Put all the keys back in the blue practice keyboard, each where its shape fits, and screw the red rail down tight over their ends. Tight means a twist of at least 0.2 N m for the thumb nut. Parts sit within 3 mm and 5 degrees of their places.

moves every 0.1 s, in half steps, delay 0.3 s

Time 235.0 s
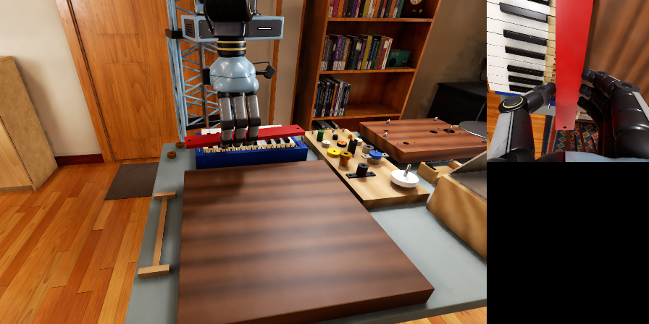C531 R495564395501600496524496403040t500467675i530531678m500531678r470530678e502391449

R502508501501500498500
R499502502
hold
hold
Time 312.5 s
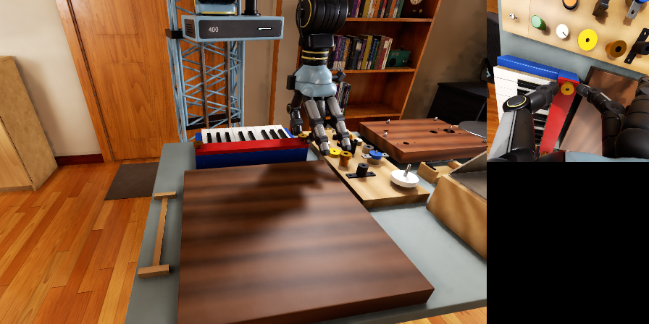C531 R541569408500600500556500417031t500472676i530624657m500526678r470624658e520396452

R500500500500392500500
R500500500500392500500
R498500499501394498500
R500500500501394498500e454508476
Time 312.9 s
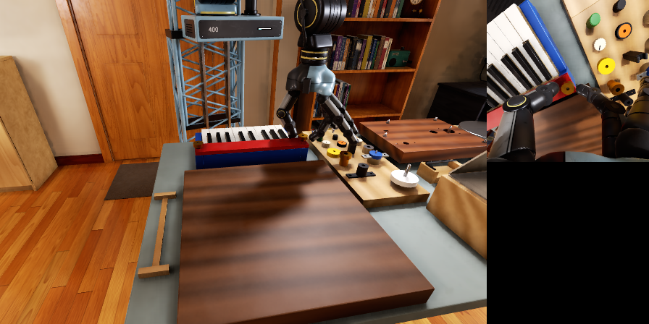C531 R540569408500600500596500473031t500472676i530625657m500526678r470625657e512396448

R500500500500394500500
R502500501500392500500
R500500500501392498500
R498500499501394498500
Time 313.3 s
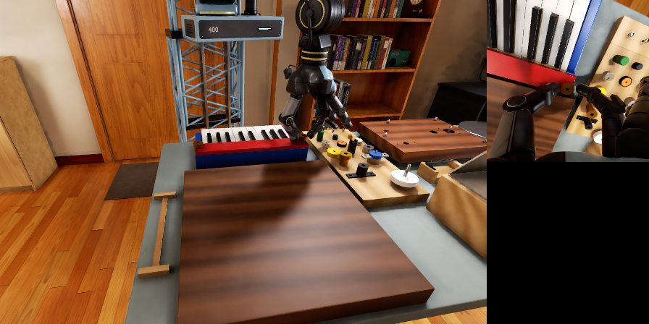C531 R540569408500600500586500551031t500472676i530625657m500526678r470625657e502397443

R500500500499394497500
R502500501499396497500
R500500500498398499500
R500500500498400499500
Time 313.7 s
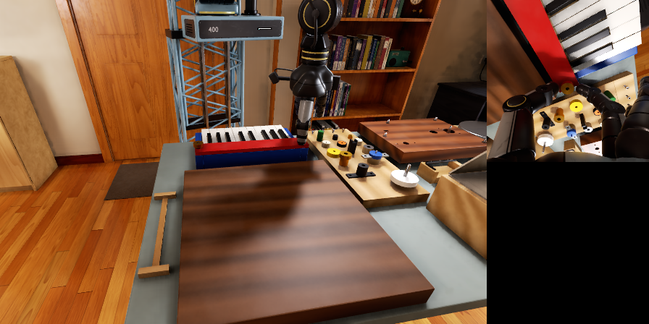C531 R540570408500600500522500597031t500472676i530625657m500526678r470625657e491400438

R502500501500412500500
R500500500500448500500
hold
hold
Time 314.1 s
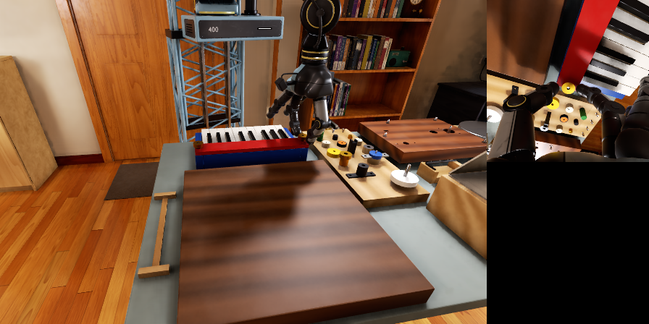C531 R541569408500600500448500585031t500472676i530625657m500526678r470625657e480405433

hold
hold
Rt500502500m500499500
Rt500506500m500495500
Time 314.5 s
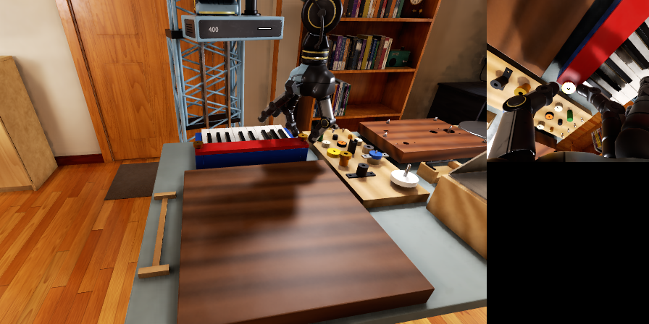C531 R541569408500600500430500571031t500472676i530625657m500526678r470625657e477407432

Rt500509500m500492500
Rt500505500m500496500
Rt500501500m500499500
Rt500505498i500497502m500491497r500498502
Rt500510496i500493506m500483494r500493506
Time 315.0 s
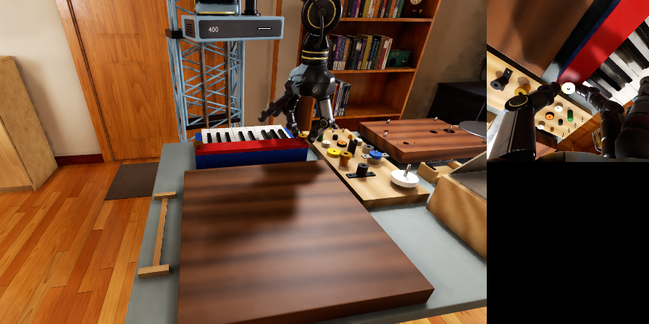C531 R540569408500600500430500571023t500476676i530625657m500523678r470625657e477407432

Rt500513495i500492506m500479492
Ri500492506r500492506
Rt500513495i500492506m500479492r500492506
R500500500500508500500i500492505r500492506
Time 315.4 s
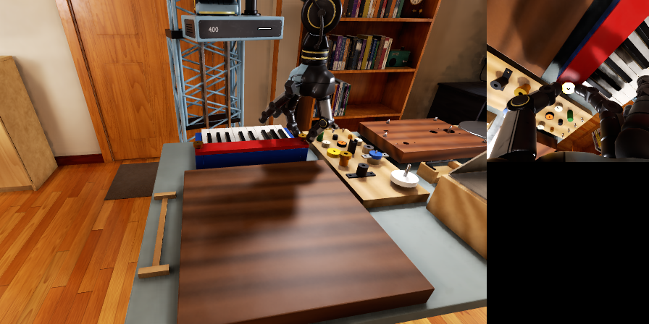C531 R540569408500600500430500571021t500478676i530620660m500522678r470621661e477407432

R500500500500544500500i500492505r500492505
R500500500500580500500i500492505r500492505
R499500502502598501500i500493504r500492505
R499500502502602501500i500493504r500492505
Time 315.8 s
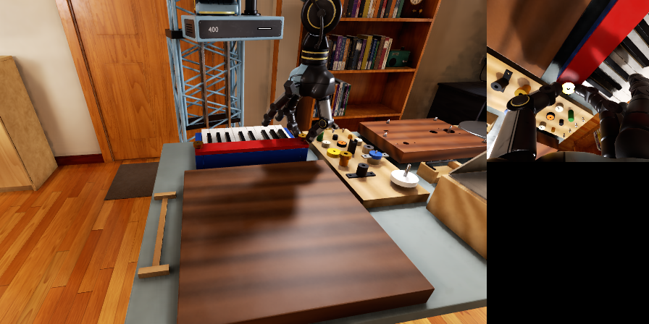C531 R540570408500600500434500575020t500478675i530610667m500521678r470611668e478407432

R499500502500604500500i500493504
R501500503500608500500
R501500503502608501500i500494503
R501500503502608501500
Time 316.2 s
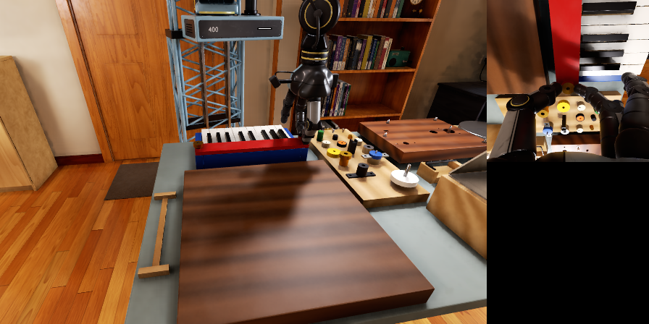C531 R540570408501600500510500599020t500478676i530601673m500521678r470601674e489401437

R501500503501608503500
R501500503501608503500
R502500501502608501500
R501500503500608500500
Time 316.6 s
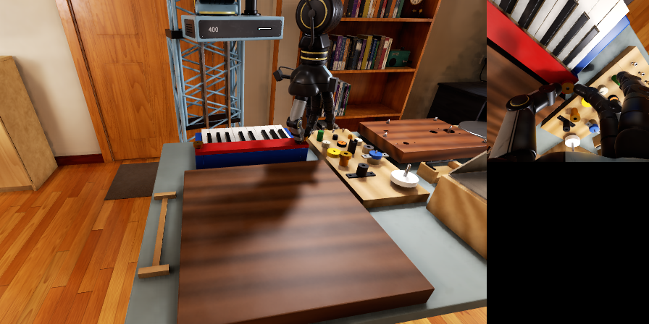C531 R540569408501600500573500569020t500477676i530595676m500520678r470600675e497398441

R502500501500608500500
R502500501502608501500
R502500501502608501500
R502500501499608502500
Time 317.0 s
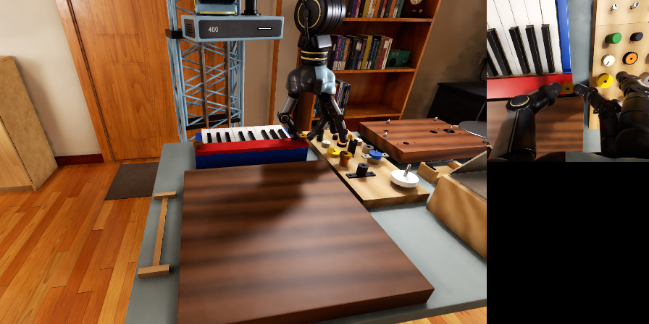C531 R540569408501600500599499485020t500477676i530595676m500520678r470599675e510396447

R503500502499608502500
R502500501500608500500
R503500499500608500500
R503500499500608500500
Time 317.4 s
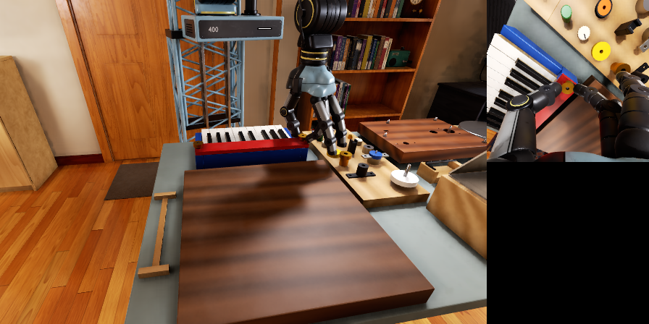C531 R540569408500600500565500424020t500477676i530595676m500520678r470599675e518396451

R503502499500608500500
R501502498500608500500
R501500498500608500500
R502500497500608500500
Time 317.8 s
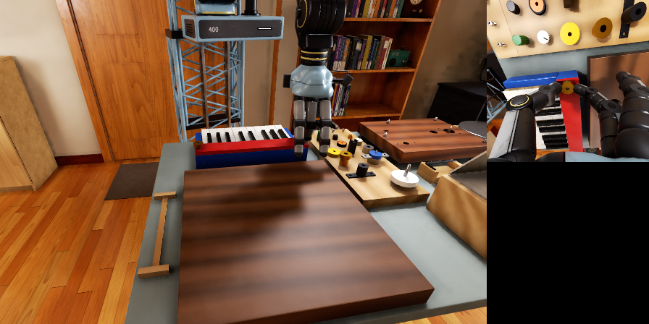C531 R540570408500600500480500402020t500477676i530595676m500520678r470599675e529396457

R502500497499608502500
R500500496499606502500
R499502497499606502500
R499500497500604500500e557524533
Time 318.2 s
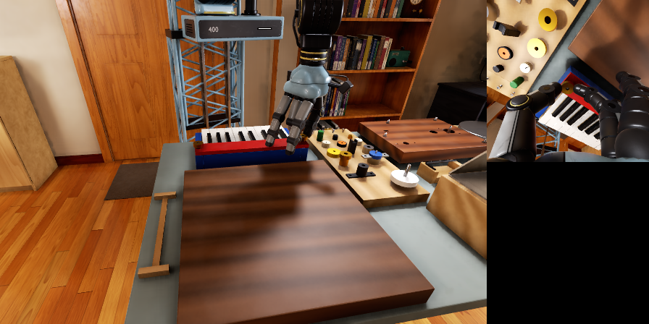C531 R540570408501600500416501446020t500477676i530595676m500520678r470599675e540399463

R498500496500602500500
R498502496499600502500
R498500496499598502500
R498500496499596502500
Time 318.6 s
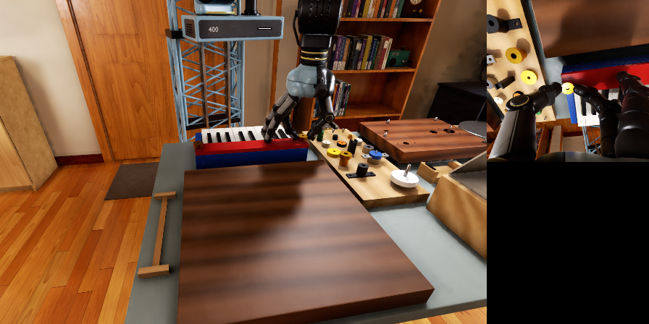C531 R541570408501600500401501512020t500477676i530595676m500520678r470599675e548402468

R498500496500582500500
R495500497500546500500
R495500497500516500500
hold
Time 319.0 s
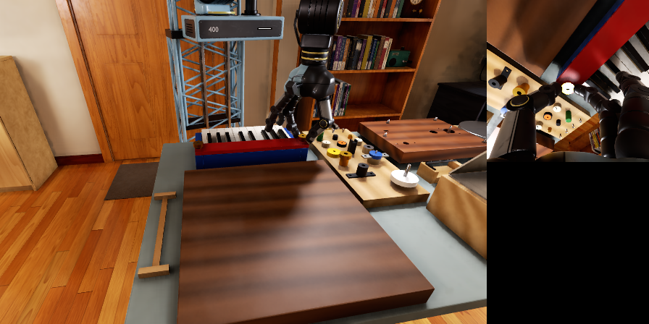C531 R541570408500600500433500574020t500477676i530595676m500520678r470599675e558407474

hold
Rt500509497m500487495
R495498497499492502500t500502499m500497499
R497498498499458502500t500499500m500501500
R497500498500424500500
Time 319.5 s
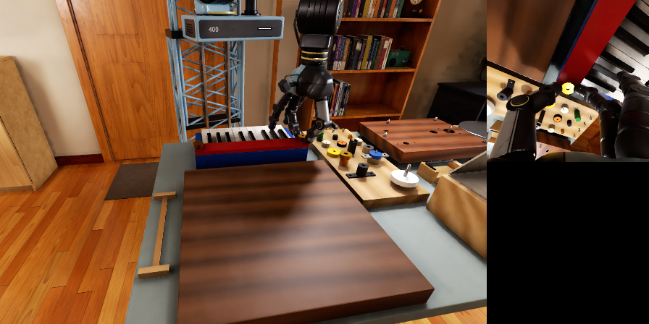C531 R541570408501600500444500583020t500477676i530595676m500521678r470599675e561409476

R497500498501406498500t500499500
R500500500500400500500t500499500m500500499e459478475
R501500503500400500500t500496500m500503500
R501500503502398501500
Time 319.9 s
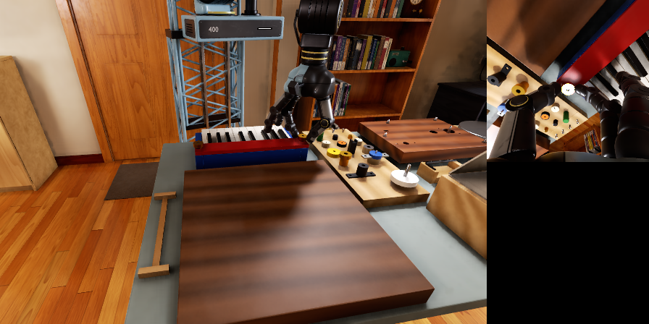C531 R540569408500600500418500557024t500476676i530595676m500523678r470599675e557407474

R500500500503396499500
R500498500501394498500t500499500i500514493r500512492
R499498502501394498500i500517491m500501500r500515491
R500498500500392500500i500517490r500516490
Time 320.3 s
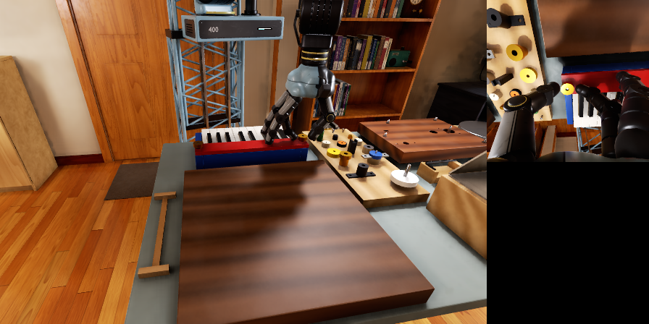C531 R541570408500600500401500485029t500472676i530595676m500525678r470599675e548402468

R500500500500392500500i500516489r500513490
R502500501501392498500i500513490r500507494
R500500500501394498500i500509493r500508493
R500500500501394498500r500509492
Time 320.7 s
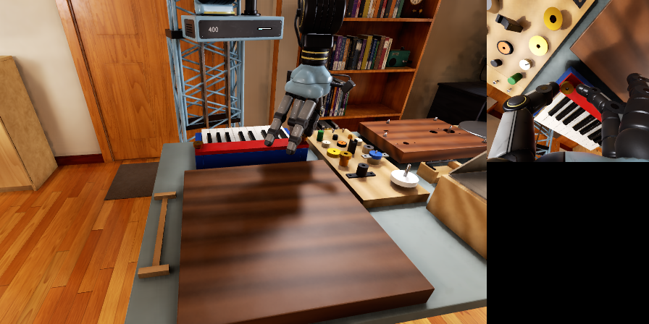C531 R541569408499600500451500413030t500472676i530615665m500526678r470617664e535397460

R500500500501392498500i500504496r500505496
R500500500500392500500i500503497r500504496
R499500502500394500500r500502498
R501500503501394498500i500504497
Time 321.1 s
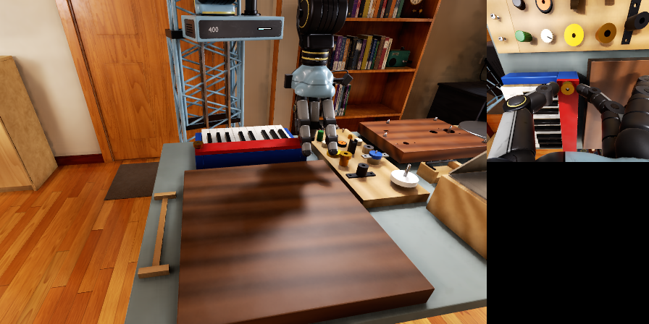C531 R541570408500600500519500402031t500472676i530623659m500526678r470622659e527396456

R500500500501394498500
R498500499500392500500i500502498
R500500500500392500500e460502480
R500500500501394498500
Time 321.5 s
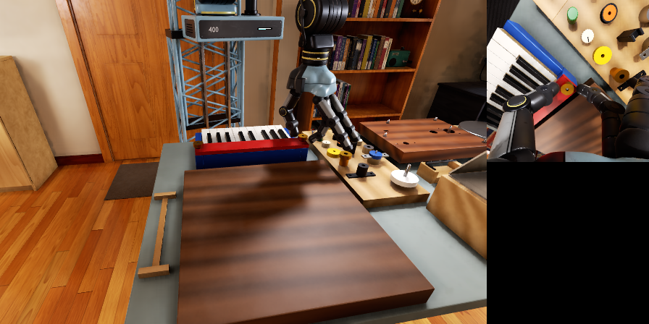C531 R541570408500600500584500446031t500472676i530624658m500526678r470625657e517396451

R500500500501394498500
R500500500500394500500
R502498501500392500500
R500498500499392497500
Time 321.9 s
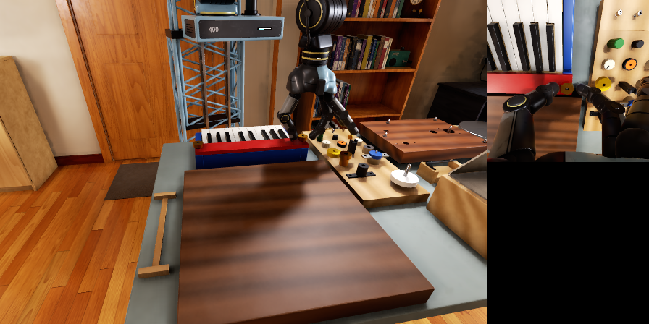C531 R541570408500600500594500533031t500472676i530625657m500526678r470625657e505397444

R498500499499394497500
R499502502500394500500
R502500501500394500500
R500498500501396498500
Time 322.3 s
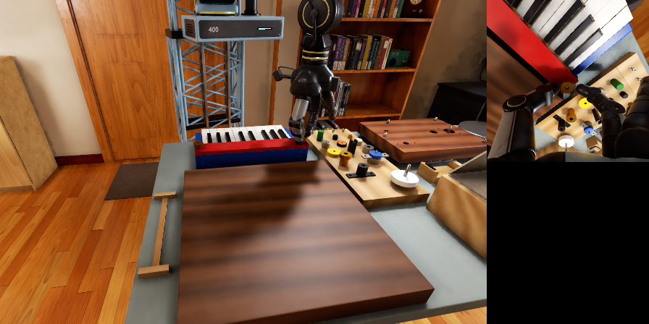C531 R540569408500600500541500591031t500472676i530625657m500526678r470625657e494399439

R498500499501398498500
R500502500499400497500
R502500501498412499500
R500500500500448500500
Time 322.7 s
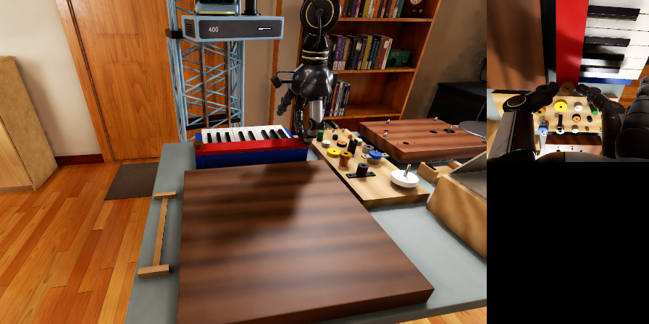C531 R540569408500600500474500597031t500472676i530625657m500526678r470625657e485403435

R500500500500482500500
hold
hold
hold
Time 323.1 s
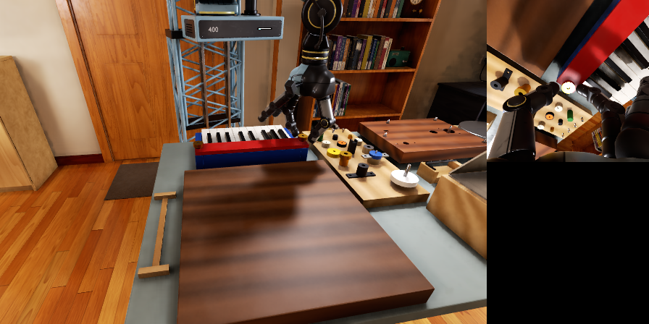C531 R541570408500600500429500570031t500472676i530625657m500526678r470625657e476407431

hold
Rt500504500m500496500
Rt500507500m500493500
Rt500505500m500495500
Rt500505500m500500499
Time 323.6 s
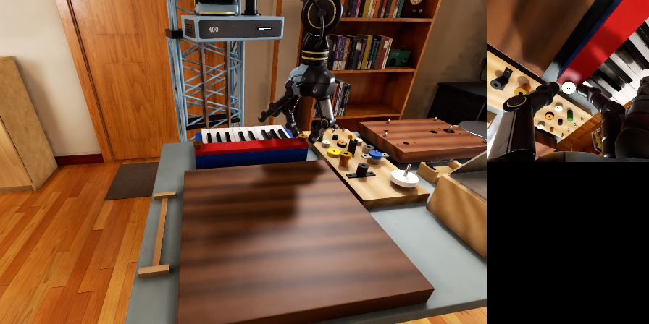C531 R541569408500600500429500571030t500472676i530625657m500526678r470625657e476407431

Rt500502499i500499501m500495498
Rt500507497i500495505m500487495r500495504
Rt500511496i500493506m500479493r500493506
Rt500512495i500493506m500478492r500493506
Ri500492506r500492506
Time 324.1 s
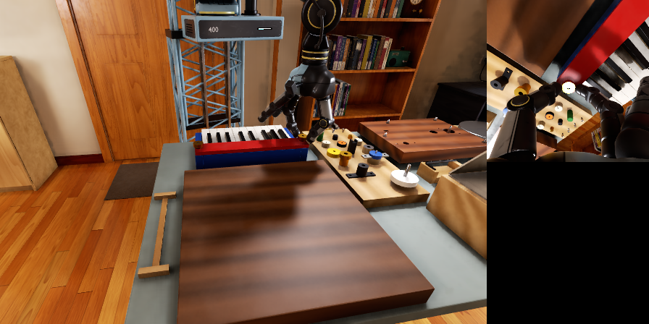C531 R541569408500600500430500571023t500477676i530625657m500523678r470625657e476407431

Ri500492506r500492506
R500500500500526500500i500492506r500492506
R500500500500566500500i500492505r500492505
R500498500500592500500i500493505r500492505
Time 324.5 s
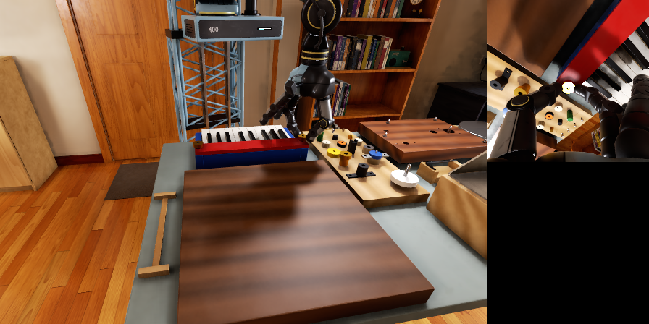C531 R540570408500600500430500571020t500478675i530617664m500521678r470617664e476407431

R500498500502600501500i500495503r500493504
R500500500502604501500i500496502r500492504
R500500500501606503500i500499500m500481493
R500500500499606502500i500498501r500495503
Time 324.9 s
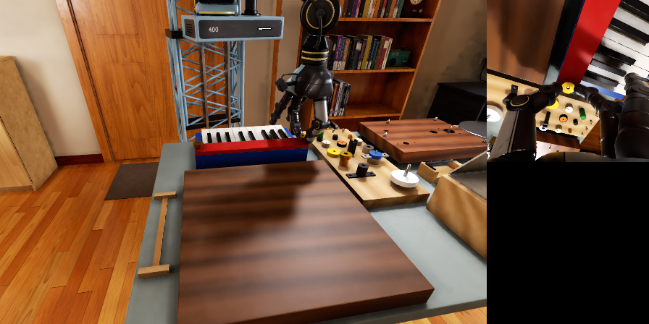C531 R541570408501600500463500593020t500478675i530607671m500521678r470606671e482404434

R500500500500608500500t500513496i500496502r500495502
R500500500502608501500
R500500500502608501500
R500500500502608501500t500513495i500497501
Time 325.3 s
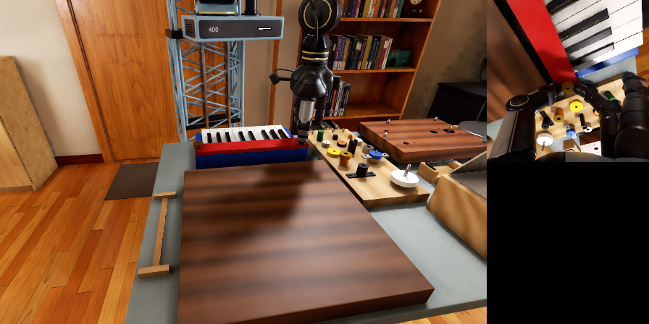C531 R541570408500600500549500587020t500477675i530603673m500520677r470598675e496399440

R500500500500608500500
R500500500499608502500i500497501
R500500500501608503500i500497501
R500500500502606501500
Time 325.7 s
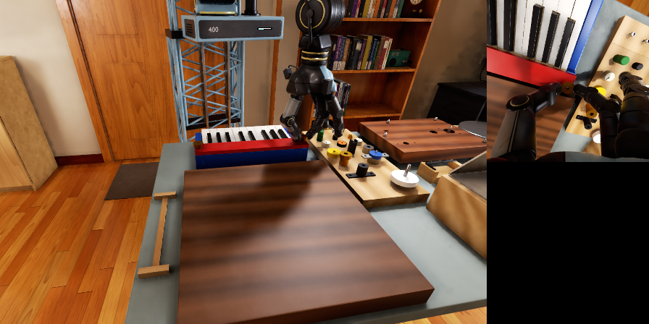C531 R540570407501600500597499525020t500477675i530598675m500520678r470595676e506397445

R500500500500606500500
R500500500500608500500
R500500500500608500500
R500500500500608500500e553502528
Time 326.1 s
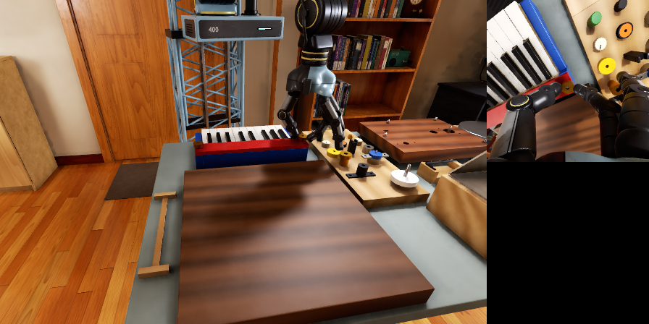C531 R540570407500600500590500456020t500477675i530595676m500520678r470595676e514396449

R500500500499608502500
R500500500499608502500
R501500498500606500500
R501500498500606500500
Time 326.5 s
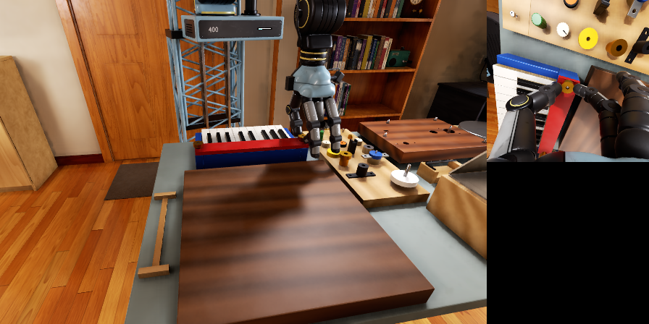C531 R540570408501600500530500405020t500477675i530595676m500520678r470595676e523396454

R501500498499608502500
R501500498499608502500
R499500497500608500500
R499500497500608500500
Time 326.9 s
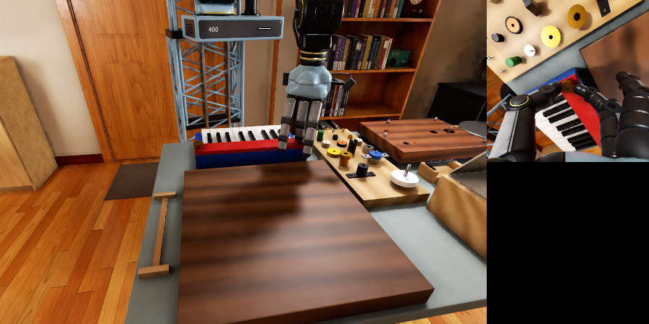C531 R540570408501600500453501412020t500477675i530595676m500520677r470595676e534397459

R499500497499606502500
R499500497499602502500
R498500496499600502500
R498500496500598500500
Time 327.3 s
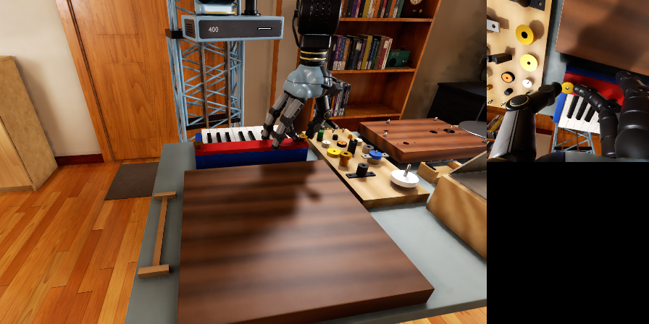C531 R540570408501600500403501474020t500477675i530595676m500520678r470595676e544400466

R498500496499596502500
R498500496499594502500
R498500496500566500500
R495500497500528500500
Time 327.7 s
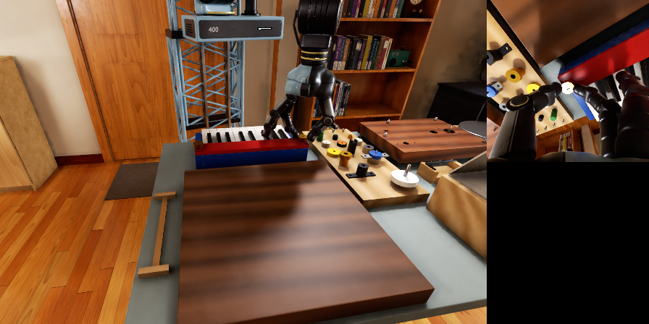C531 R541570408501600500412501547020t500477675i530595676m500520678r470595676e555405472

hold
hold
Rt500509497m500487496
Rt500502499m500497499
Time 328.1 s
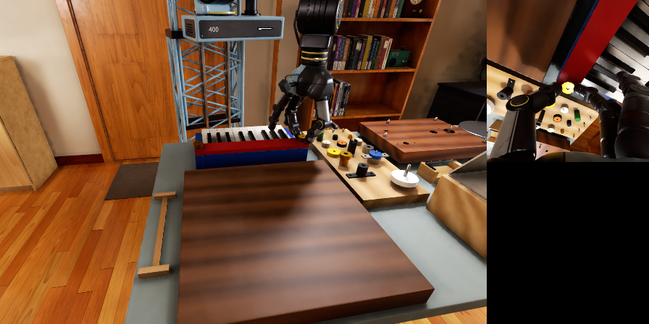C531 R541570408501600500444501583020t500477675i530595676m500521678r470595676e561409476

Rt500499500m500501500
hold
Rt500499500
Rt500499500m500500499
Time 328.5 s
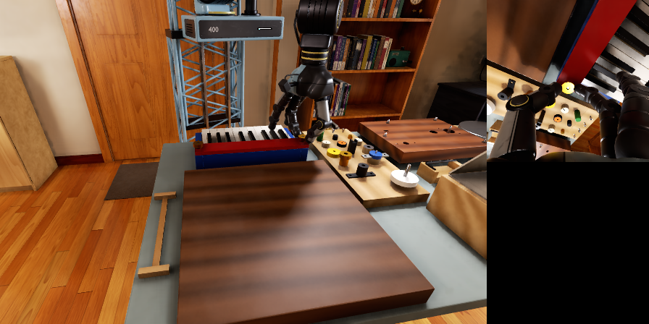C531 R541570408501600500444501583022t500477675i530595676m500522678r470595676e561409476

Rt500496500m500503500
Rt500496500m500503500
hold
Rt500499500i500514493r500514493
R500500500500488500500i500520489r500520489
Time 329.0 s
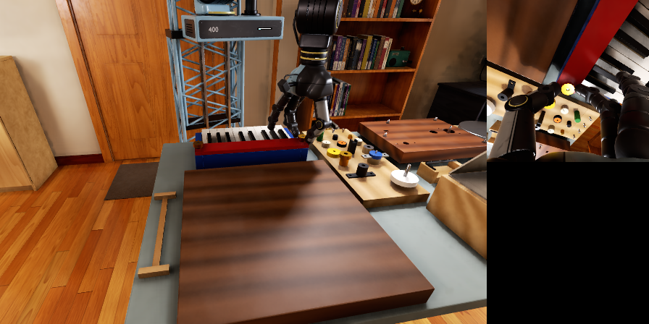C531 R540570408500600500443501582027t500474675i530595676m500524678r470595676e560409475

R500500500500454500500i500520488r500520488
R500500500502422501500i500515489r500516489e474482484
R500498500500406500500i500510492r500511491
R500500500500402500500i500507494
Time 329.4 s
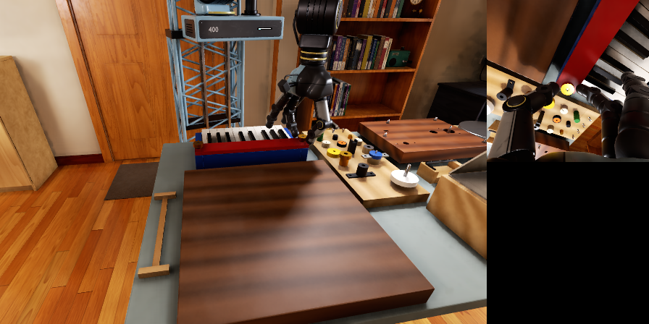C531 R540570408500600500441501580030t500472675i530607670m500526678r470606670e560409475

R498500499500402500500r500504497
R500500500501400498500
R502498501501396498500
R500498500500394500500i500501499
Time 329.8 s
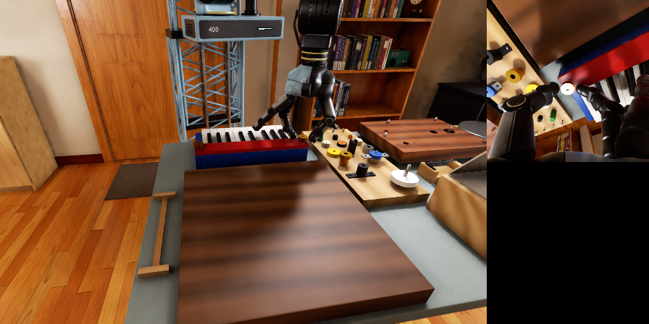C531 R540570408500600500404500528030t500472675i530622659m500526678r470622659e552404471

R500500500500394500500
R500500500501394498500
R498500499501394498500
R500498500500394500500
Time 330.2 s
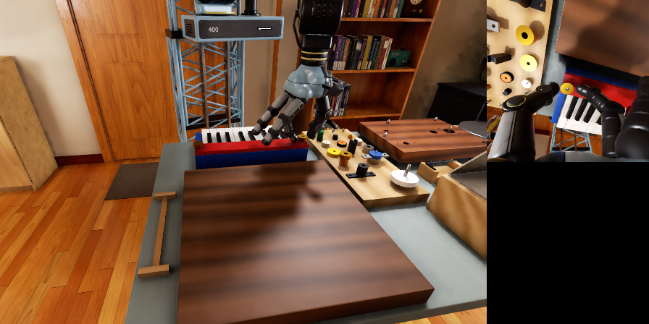C531 R540570408500600500412500453030t500472675i530624658m500526678r470625657e542400464

R502498501500394500500
R501500503501394498500e458494477
R498500499501394498500
R500500500500394500500
